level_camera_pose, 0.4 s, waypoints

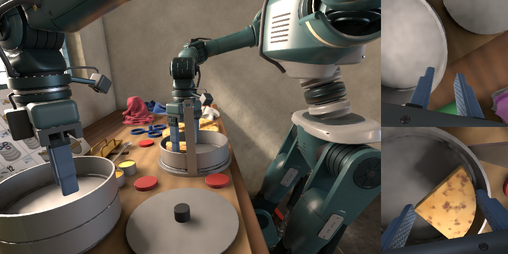R -28 222 604, -4 100 -5, -55 -7 -83, 87. L -194 154 291, 0 100 0, 67 1 -75, 30. Base. Camera 306, -2 28 96, 100 6 0
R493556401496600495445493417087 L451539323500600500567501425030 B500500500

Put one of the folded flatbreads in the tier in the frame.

R493561401496600494445493417077
